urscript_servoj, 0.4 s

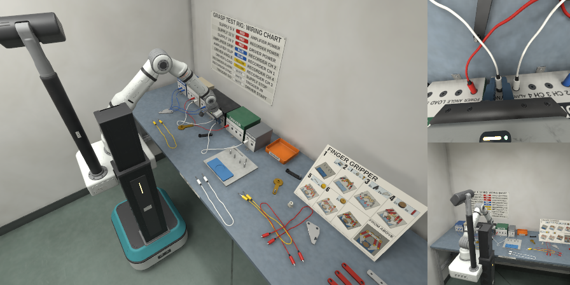R joints 98 43 99 10 19 -18, -13 -624 58, 1 -33 -94, 100 3 0, 13. Torso joints 519. Base. Camera -1013 105 1015, 60 -42 -68, -56 -83 1
servoj([1.7067, 0.7462, 1.7342, 0.1702, 0.3333, -0.3176])
rq_move(226)
set_torso([0.519])
set_base([0.000, 0.000, 0.0000])

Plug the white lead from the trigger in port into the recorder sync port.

servoj([1.7020, 0.7794, 1.6698, 0.1601, 0.3511, -0.3012])
rq_move(254)
